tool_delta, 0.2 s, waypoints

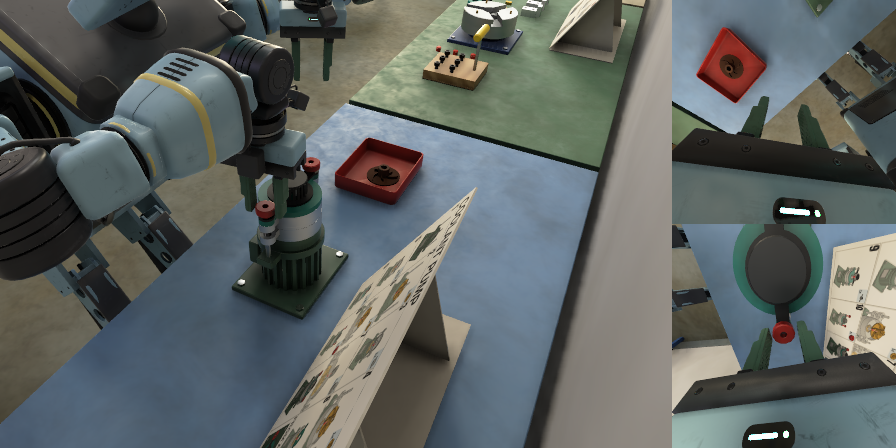R -87 506 639, 1 100 0, 94 -1 -33, 36. L -31 448 954, -2 100 0, -100 -2 -8, 42. Base. Camera 707, 2 65 76, 100 -3 0

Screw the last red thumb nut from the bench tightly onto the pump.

R500500500499499444500 L500500500 B500500500
